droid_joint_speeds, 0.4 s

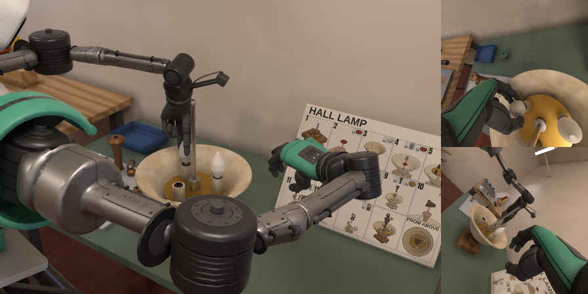R joints 83 83 -82 86 160 -69 -108, 490 -339 991, 34 47 -81, 0 87 50, 28, tips 15 25 124, 24 68 125, 6 69 125, -10 40 66, -21 39 60. L joints 97 14 -91 83 75 -99 122, 516 -13 924, -20 -27 -94, -55 -76 34, 32, tips 15 -22 124, 24 -70 126, 6 -69 126, -10 -40 66, -22 -39 59. Torso joints 236. Base. Camera -201 -813 1504, 64 61 -47, 69 -72 1

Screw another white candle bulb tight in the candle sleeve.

[0.00, 0.00, 0.00, 0.00, 0.00, 0.00, 0.00, 0.70, 0.000, 0.000, 0.000, 0.000, 0.000, 0.000, 0.000, 0.000, 0.000, 0.000, 0.000, 0.000, 0.000, 0.000, 0.000, 0.08, 0.27, -0.10, 0.38, -0.22, 0.66, -1.75, 0.84, 0.002, -0.031, -0.007, -0.003, 0.016, -0.005, 0.000, 0.014, -0.007, 0.000, 0.000, -0.010, 0.002, 0.000, -0.008, -0.001, 0.000, 0.000, 0.000]
